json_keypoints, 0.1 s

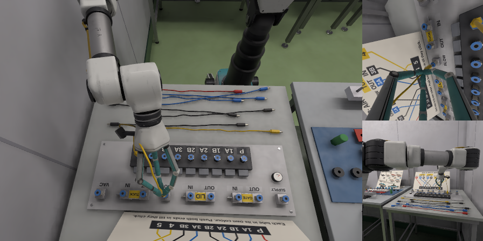R 706 -440 108, 65 6 -76, -54 74 -41, 0, tips 0 -4 199, 3 4 200, -5 4 200. Base. Camera 762 -381 654, -43 0 -90, 3 100 -1
{"arm": {"points": [628.0, -447.2, 198.8, 711.5, -447.7, 112.0, 700.8, -432.9, 103.9], "thumb": [0.0, -4.4, 199.5], "index": [3.2, 3.6, 199.7], "middle": [-4.8, 4.3, 200.3]}, "base": [0.0, 0.0, 0.000]}

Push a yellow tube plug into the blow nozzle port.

{"arm": {"points": [628.1, -447.7, 196.1, 712.5, -449.4, 110.0, 700.0, -432.2, 100.6], "thumb": [0.0, 5.2, 196.1], "index": [-8.5, -4.4, 194.5], "middle": [7.9, -4.1, 194.9]}}
